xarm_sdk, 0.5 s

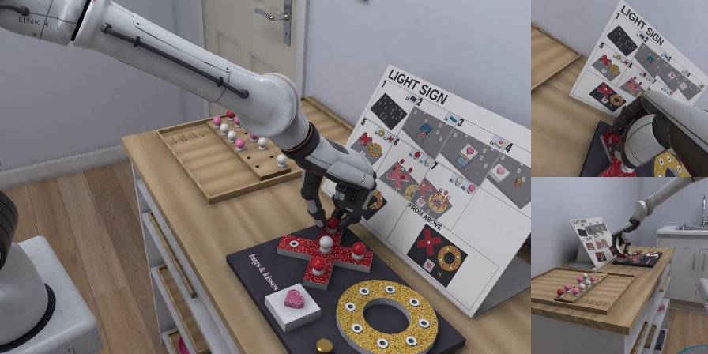R 607 -223 62, 0 0 -100, 94 -34 0, 14, tips 21 46 176, 34 81 178, 8 82 178, -14 61 80, -31 59 72. Base. Camera 51 -742 639, 51 67 -54, 79 -61 0
arm.set_servo_cartesian([607.2, -223.1, 61.7, 180.0, 0.2, 70.3])
arm.set_gripper_position(90)
arm.move_thumb(21.3, 45.8, 176.2)
arm.move_index(34.4, 80.7, 177.8)
arm.move_middle(8.3, 82.4, 177.8)
arm.move_ring(-14.1, 60.8, 79.5)
arm.move_little(-31.3, 59.4, 72.0)
base.move(0.0, 0.0, 0.0)

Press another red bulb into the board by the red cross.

arm.set_servo_cartesian([607.4, -222.7, 83.0, 180.1, 0.2, 70.4])
arm.set_gripper_position(188)
arm.move_thumb(21.2, 40.0, 176.2)
arm.move_index(33.9, 91.7, 177.8)
arm.move_middle(8.3, 92.2, 177.8)
arm.move_ring(-14.1, 60.3, 84.5)
arm.move_little(-30.3, 57.4, 76.0)
